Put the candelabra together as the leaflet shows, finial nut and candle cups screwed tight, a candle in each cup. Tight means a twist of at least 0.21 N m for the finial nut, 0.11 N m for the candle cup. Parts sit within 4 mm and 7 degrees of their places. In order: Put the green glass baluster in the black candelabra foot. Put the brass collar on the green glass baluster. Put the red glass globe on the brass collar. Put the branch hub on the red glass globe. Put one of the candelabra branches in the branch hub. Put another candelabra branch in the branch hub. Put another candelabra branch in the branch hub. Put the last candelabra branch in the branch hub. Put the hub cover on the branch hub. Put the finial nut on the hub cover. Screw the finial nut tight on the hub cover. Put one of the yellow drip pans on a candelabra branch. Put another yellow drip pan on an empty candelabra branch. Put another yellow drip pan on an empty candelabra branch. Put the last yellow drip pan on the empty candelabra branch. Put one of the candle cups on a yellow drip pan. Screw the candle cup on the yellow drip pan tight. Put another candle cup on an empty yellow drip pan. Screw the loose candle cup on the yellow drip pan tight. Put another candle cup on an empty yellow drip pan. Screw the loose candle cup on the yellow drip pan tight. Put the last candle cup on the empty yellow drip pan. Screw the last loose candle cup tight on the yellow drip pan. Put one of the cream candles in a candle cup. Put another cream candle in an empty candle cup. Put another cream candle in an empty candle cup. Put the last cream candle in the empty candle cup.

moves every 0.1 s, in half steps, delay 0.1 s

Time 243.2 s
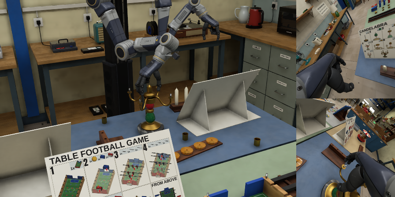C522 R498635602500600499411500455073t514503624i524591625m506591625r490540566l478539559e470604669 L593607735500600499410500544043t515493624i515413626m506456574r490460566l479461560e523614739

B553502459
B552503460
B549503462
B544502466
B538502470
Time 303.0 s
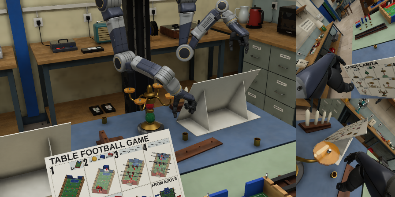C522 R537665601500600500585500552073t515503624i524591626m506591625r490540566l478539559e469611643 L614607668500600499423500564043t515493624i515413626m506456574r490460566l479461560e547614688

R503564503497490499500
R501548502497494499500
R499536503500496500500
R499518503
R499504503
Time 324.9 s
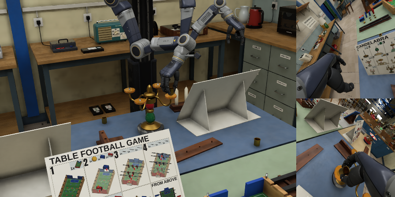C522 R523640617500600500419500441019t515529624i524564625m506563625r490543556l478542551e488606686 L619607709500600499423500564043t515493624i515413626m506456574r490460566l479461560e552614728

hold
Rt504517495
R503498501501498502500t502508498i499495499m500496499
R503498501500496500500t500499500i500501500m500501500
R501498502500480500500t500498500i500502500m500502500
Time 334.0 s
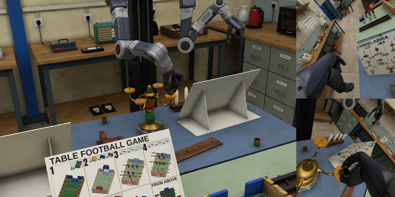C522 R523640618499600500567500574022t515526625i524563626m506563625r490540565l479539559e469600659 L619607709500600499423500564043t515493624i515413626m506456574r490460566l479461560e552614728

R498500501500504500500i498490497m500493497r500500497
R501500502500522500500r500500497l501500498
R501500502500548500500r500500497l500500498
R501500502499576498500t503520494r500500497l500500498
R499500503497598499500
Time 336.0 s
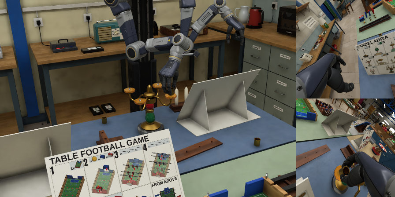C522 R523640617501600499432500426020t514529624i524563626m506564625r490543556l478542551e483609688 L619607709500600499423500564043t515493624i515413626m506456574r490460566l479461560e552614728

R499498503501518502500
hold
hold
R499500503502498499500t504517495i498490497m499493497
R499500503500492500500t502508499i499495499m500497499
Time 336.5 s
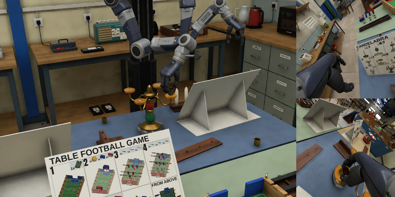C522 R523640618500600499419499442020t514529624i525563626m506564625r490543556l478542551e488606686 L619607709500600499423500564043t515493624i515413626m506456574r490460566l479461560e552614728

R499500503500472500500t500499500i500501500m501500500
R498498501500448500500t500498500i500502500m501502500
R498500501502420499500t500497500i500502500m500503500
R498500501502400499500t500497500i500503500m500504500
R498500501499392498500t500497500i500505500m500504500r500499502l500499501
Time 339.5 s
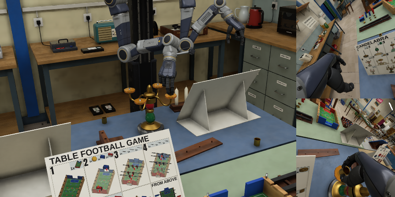C522 R523641617500600500478500403020t515528624i524563626m506564625r490541558l479540553e470613691 L619607709500600499423500564043t515493624i515413626m506456574r490460566l479461560e552614728

R497500503500592500500i499490497l500501499
R496498506501578502500
R496498506501558502500
R498498505500534500500
hold
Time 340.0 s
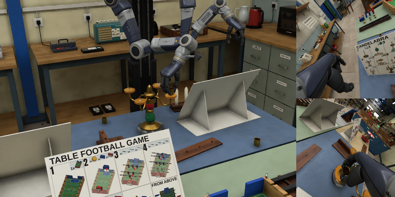C522 R523641618499600500415499448019t515529624i525563626m506564625r490542556l478541551e487606682 L619607709500600500423500564043t515493624i515413626m506456574r490460566l479461560e552614728

hold
R496498501502496499500t502514497i498492498m500493498r500501499
R496498501502492499500t500505499i499497499m500497499
R496500501499474498500t500499500i500501500m500501500r500499500
R498500501499454498500t500498500i500502500m500502500r500499500
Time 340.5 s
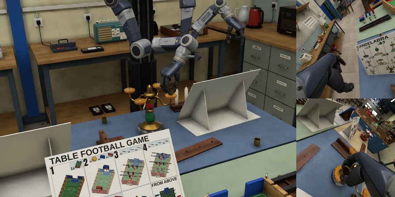C522 R523640618499600500414499448020t515528625i525563626m506563625r490543556l478542551e488605682 L619607709500600499423500564043t515493624i515413626m506456574r490460566l479461560e552614728

R498500501499432498500t499497500i500503500m500504500
R497500499500414500500t499497500i500504500m500504500
R497498499500406500500t499497500
R498498501499404498500t500499500i500504500m500502500r500499504l500500502
R498500501499406498500i499502500l500499503
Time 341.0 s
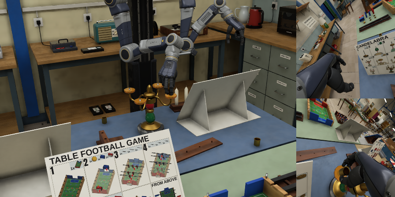C522 R523641618500600500474500404030t515524625i525568626m505569625r490542556l478542551e473612689 L619607709500600499423500564043t515493624i515413626m506456574r490460566l479461560e552614728

R498500501500406500500m501501500r500499507
R498498501499406498500l501498505
R498498501499406498500r500500504
R498498501499406498500r500500502l500500503
R498498501499408498500r500500502l500500502
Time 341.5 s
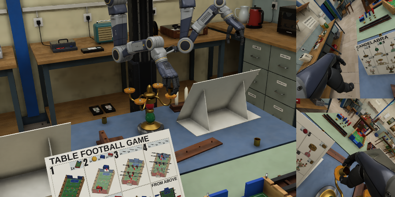C522 R523641618499600500559501419031t515524625i524570626m506570625r490540564l479539558e462615696 L619607709500600499423500564043t515493624i515413626m506456574r490460566l479461560e552614728

R497498499499424498500
R498498501501444497500
R499498503502468499500
hold
hold
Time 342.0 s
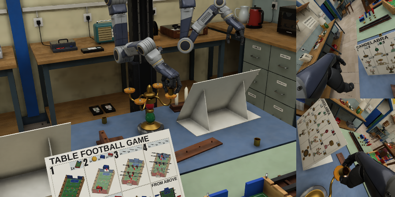C522 R523640617500600500591500459031t515524625i524570626m506570625r490540566l478539559e464614689 L619607709500600500423500564043t515493624i515413626m506456574r490460566l479461560e552614728

Rt500505500i500494500m500495500
Rt500511500i500493500m500489500
Rt500508500i500493500
Rt500500499i500493499m500497499
Rt501510497i499495498m500496497r500500499
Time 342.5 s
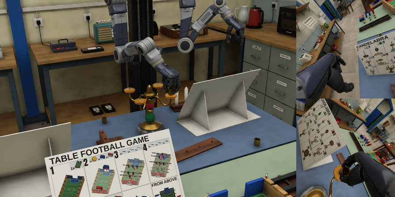C522 R523640618500600500592500460022t515527626i524564626m507564627r490540566l478539559e464614689 L619607709500600499423500564043t515493624i515413626m506456574r490460566l479461560e552614728

R498500501t501519494i498492497m499492496r500500497l501500498
R498500501500502500500t502527491i498490496m499490495
R498498501500514500500t501519495i499493498m499493498r500500497l501501497
R498498501498528501500t501519494i499492497m500493497r500500497
R500498500497534499500t502518495i498492498l500500498
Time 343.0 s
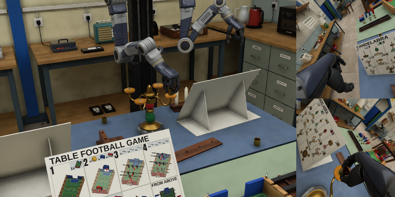C522 R523640617500600501588501453020t515528624i524563625m506563625r490540563l479540556e464614690 L619607709500600499423500564043t515493624i515413626m506456574r490460566l479461560e552614728

R500498500499534498500m500493497r500500497l500500498
R500498500500536500500t503519494l500500498
R500498500500538500500t503521494i498490497m500491497r500501497l500501498
R501498502500538500500t503523492i498489496m500490496r500501497l500501498
R499498503500538500500t503525492l500501498
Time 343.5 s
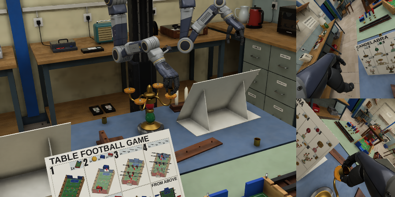C522 R523640617500600500570500428019t514528624i524563626m506563625r490540559l479540553e462615695 L619607709500600499423500564043t515493624i515413626m506456574r490460566l479461560e552614728

R499498503498538501500r500501498l500501498
R501498502498538501500
R501498502500538500500
R501498502500538500500t504524492r499502499
R499498503500538500500
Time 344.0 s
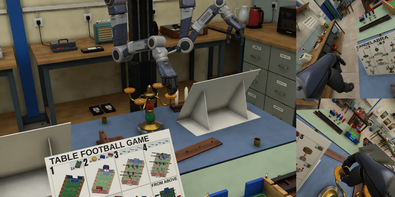C522 R523640617500600500536500407019t514529624i524562625m506563625r490542556l478542551e462615696 L619607709500600499423500564043t515493624i515413626m506456574r490460566l479461560e552614728

R499498503500538500500
R501500502500538500500
R501498502500538500500
R499498503500538500500
R499498503500538500500
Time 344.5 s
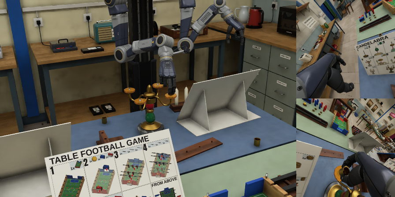C522 R523640617500600500501500400019t514529624i524563625m506563625r490543555l478542551e465614694 L619607709500600499423500564043t515493624i515413626m506456574r490460566l479461560e552614728

R499498503500538500500t506524492
R499498503500538500500
R499498503500538500500
R499498503500538500500
R501498502502538499500
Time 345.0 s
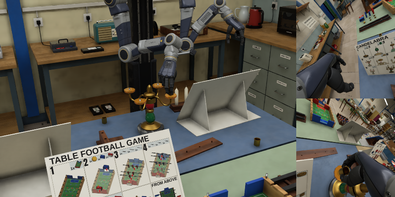C522 R523640618500600499469499405019t515529624i524563625m506563625r490543555l478542551e471613690 L619607709500600499423500564043t515493624i515413626m506456574r490460566l479461560e552614728

R501498502502538499500
R499498503500538500500
R499498503500538500500
R499498503500538500500
R499498503500538500500
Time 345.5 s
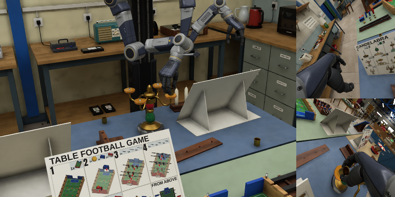C522 R523640618500600500437500423019t515529624i524563625m506563625r490543555l478542551e479610686 L619607709500600499423500564043t515493624i515413626m506456574r490460566l479461560e552614728

R499498503500538500500
R499498503500536500500
R499498503500522500500
hold
Ri498488496m499488495
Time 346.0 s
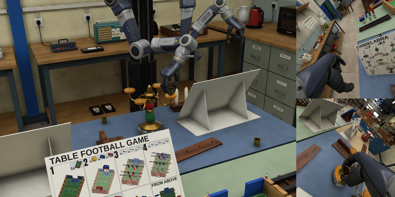C522 R523641618500600499416499446019t513529624i524563625m507564625r490543555l478542551e487606682 L619607709500600500423500564043t515493624i515413626m506456574r490460566l479461560e552614728

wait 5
Rt504512497i498494499m500494498
R497498503502494499500t500501500i500499500m500499500
R497500503502474499500t500499500i500501500m500501500
R499500503500450500500t500497500i500502500m500503500
R498500501500422500500t500497500i500503500m500504500
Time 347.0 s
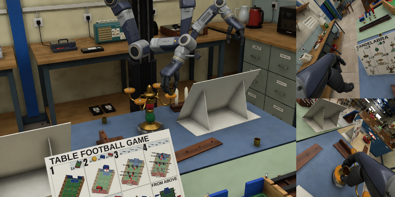C522 R523641618500600500421500439022t514528625i525564626m506565626r490543555l478542551e485607683 L619607709500600500423500564043t515493624i515413626m506456574r490460566l479461560e552614728

R498500501500400500500t500496499i500505499m500505499r500499502l500499501
R496498501499394498500i499504499r501496503l501497503
R498498501499392498500t501499500i499502500m500501500r500499505l500499504
R497498499499394498500r500499504l501499503
R497498499499396498500r500500506l500501504
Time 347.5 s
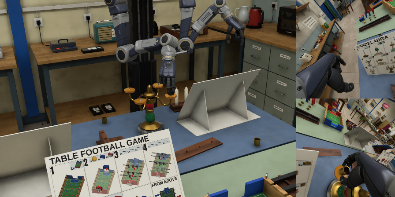C522 R523641618499600501499501400032t514523624i524570625m506570625r490540559l478540554e466614693 L619607709500600499423500564043t515493624i515413626m506456574r490460566l479461560e552614728

R498498501499398498500r500499505l501499504e471502498
R500500500499398498500r500500504l501499504e477498475
R497500499499412498500
R497498499499432498500r500500501l500500501
R498498501502458499500
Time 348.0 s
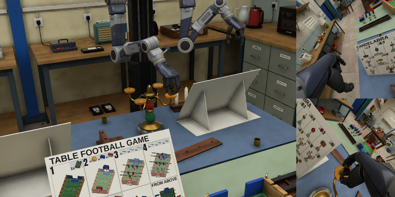C522 R523641618499600500580500440031t514524624i524570626m506570626r490540566l479539559e459614691 L619607709500600499423500564043t515493624i515413626m506456574r490460566l479461560e552614728

hold
hold
Rt501503500i500497500m500497500
Rt501511500i500489500m500489500
R498500501t501505499i499497499m500497499
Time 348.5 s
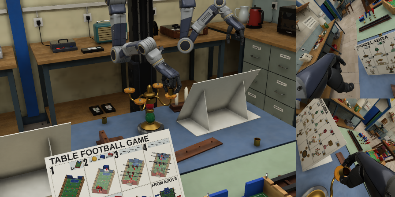C522 R523640618500600500589500455029t515525624i524569626m506569626r490540566l478539559e460614688 L619607709500600499423500564043t515493624i515413626m506456574r490460566l479461560e552614728

Rt501511497i499496498m500496498r500500497l500500498
Rt502519493i498494497m500494496l501500497
Rt502521493i499492497m500492496r500500497
Rt502522493i499491497m500491496r500500497l501501497
R500498500499514498500r500500497
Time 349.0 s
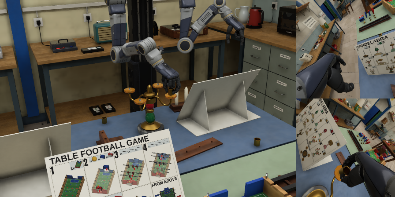C522 R523641618500600501589501455020t515529624i523564625m506564624r490540563l479539557e460614688 L619607709500600499423500564043t515493624i515413626m506456574r490460566l479461560e552614728

R500498500497530499500t502521493r500500497l501501498
R500498500498540501500i498491498m499491497r500500497l500500498
R500496500500542500500i498492498l500500498
R500498500500542500500t506521493m499490496r500501497l500500498
R500498500498540501500
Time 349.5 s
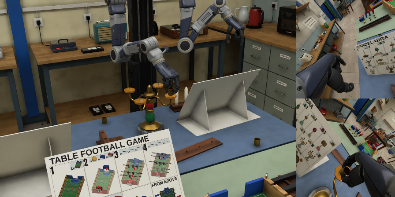C522 R523641618500600500577501436020t512529624i524563624m506565625r490540559l479540554e459615692 L619607709500600499423500564043t515493624i515413626m506456574r490460566l479461560e552614728

R499498503498532501500
R499498503499522498500t509521493r500501499l500501499
R499498503500498500500
hold
Rt511521494m499488496r499501499l500501499
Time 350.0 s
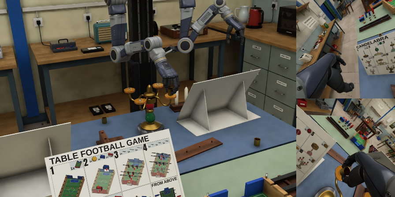C522 R523641618500600500559500419019t510530623i524563625m506566625r490542557l478541551e459615694 L619607709500600499423500564043t515493624i515413626m506456574r490460566l479461560e552614728

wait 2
Rt509518494i499493498m500490496r500501500
Rt504508498i499497499m500496498
Rt500499500i500501500m500501500r500499500
Rt500498500i500502500m500502500r500499500
Rt500497500i500503500m500503500
Rt500497500i500504500m500503500
R498500501t501490500i500510500m500509500r500499502l500499501
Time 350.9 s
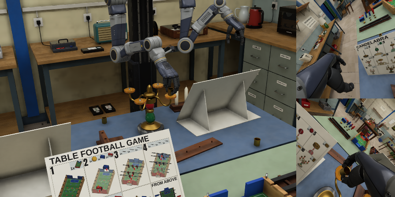C522 R523640618500600500560500420025t511527624i524565625m506568625r490542556l478542550e459615694 L619607709500600499423500564043t515493624i515413626m506456574r490460566l479461560e552614728

Rt502491500m500507500r500499506l501498505
Rt503494500i500507500l500498504
Rl501499506
Rr500500502
R499480503r500500502l501500504
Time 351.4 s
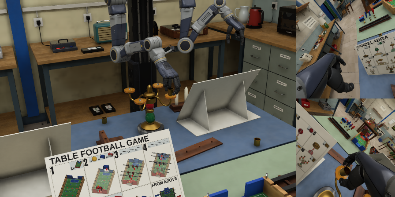C522 R523641617500600500560500420043t514518624i524575625m506576625r490541561l478540555e459615694 L619607709500600499423500564043t515493624i515413626m506456574r490460566l479461560e552614728

R498456501r500500502l500500502
R478450483500498500500r500500502
R451458461500496500500r500500502
R426470458500496500500
R409478465500494500500
